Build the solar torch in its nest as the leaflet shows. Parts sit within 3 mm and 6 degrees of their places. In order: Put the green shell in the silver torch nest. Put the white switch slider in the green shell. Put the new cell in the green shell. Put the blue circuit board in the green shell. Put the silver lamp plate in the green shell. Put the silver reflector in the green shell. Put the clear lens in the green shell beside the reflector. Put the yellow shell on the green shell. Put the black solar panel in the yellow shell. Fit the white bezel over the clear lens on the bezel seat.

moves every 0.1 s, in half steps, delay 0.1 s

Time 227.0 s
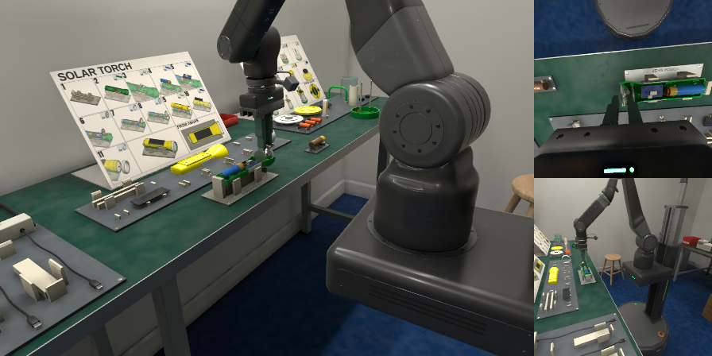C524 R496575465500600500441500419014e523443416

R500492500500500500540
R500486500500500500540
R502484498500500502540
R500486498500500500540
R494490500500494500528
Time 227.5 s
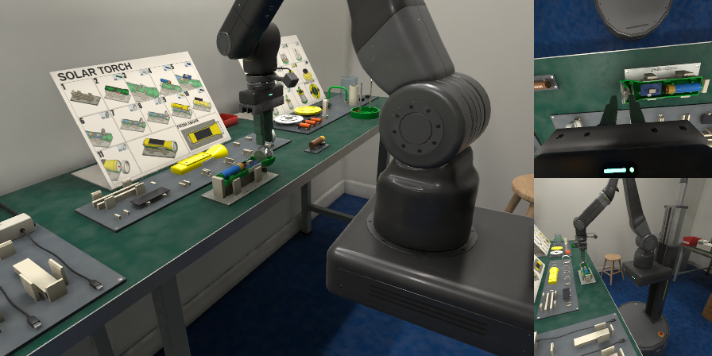C524 R496573465499600500441500419041e525442415

R482494503500486500500
R474496506500476500500
R467496510500470500500
R465498510500470500500
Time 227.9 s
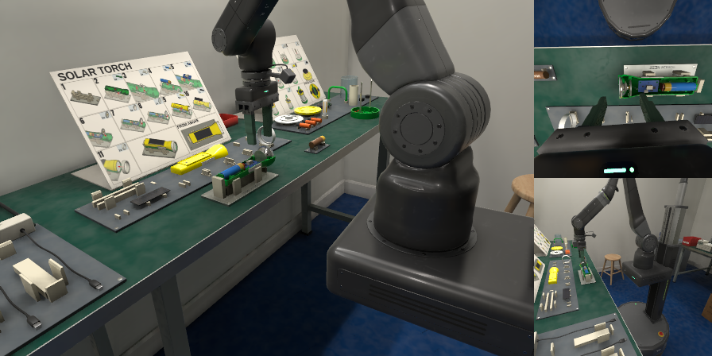C524 R493572466500600500449500414058e524442415

R465500508500472500500
R466500506500470500500
R466498506500470500500
R464498506502470502500
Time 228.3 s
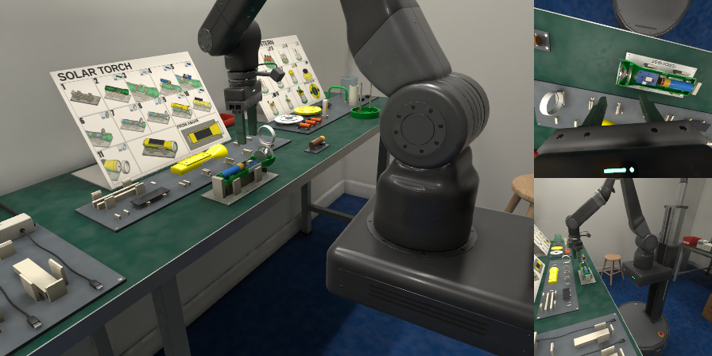C524 R484572468500600500473500404058e518445417

R464502506500468502500
R464504506500468500500
R464504506500468500500
R466504506500468500500
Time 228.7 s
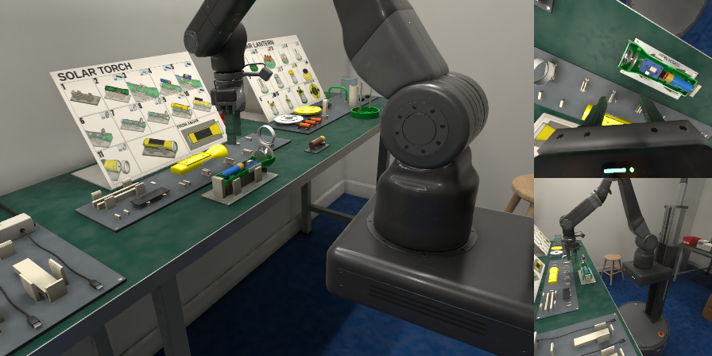C524 R476572470500600500496500400058e514448418

R463504508500468500500
R461506510500466500500
R461508510500466502500
R463510508502468502500
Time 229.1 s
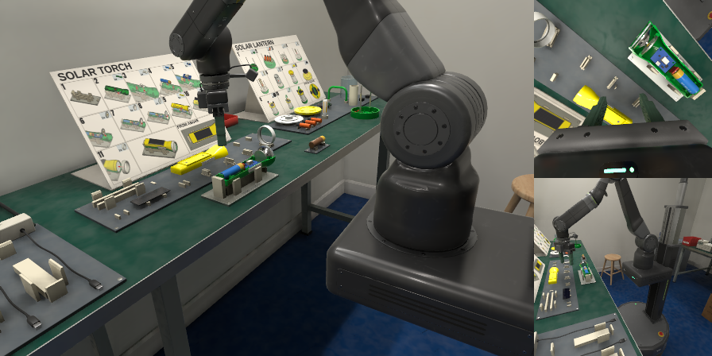C524 R468574472500600500518500402058e510451420

R463508508502468500500
R463508508500466500500
R465510510500466500500
R469508510500468500500
